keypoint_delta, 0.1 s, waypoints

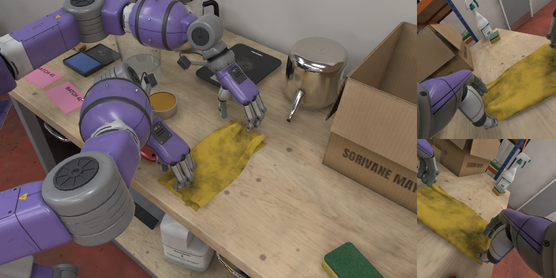R -78 637 545, 0 100 1, 81 0 -58, 39, tips 15 20 124, 21 73 125, 4 74 125, -12 74 122. L 64 636 709, 0 100 0, -78 0 62, 60, tips 15 -9 125, 21 -84 125, 4 -84 125, -12 -85 122. Camera 1572, -1 70 71, 100 1 0

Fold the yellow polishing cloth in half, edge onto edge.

R497490502508501495500499500t500500500i500500500m500501500r500499500 L504496498503500497496500503t500499500m500500500r500500500
